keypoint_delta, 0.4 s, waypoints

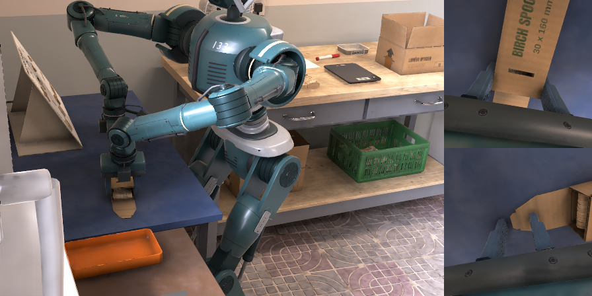R -271 872 1669, 2 100 -9, 23 -9 -97, 34. L -218 863 1449, -6 96 27, 97 0 24, 61. Base. Camera 888, 3 44 90, 100 -6 0

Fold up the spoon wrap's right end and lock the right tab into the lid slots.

R502504492499499503499501503 L500500500492500498508500502 B500500500
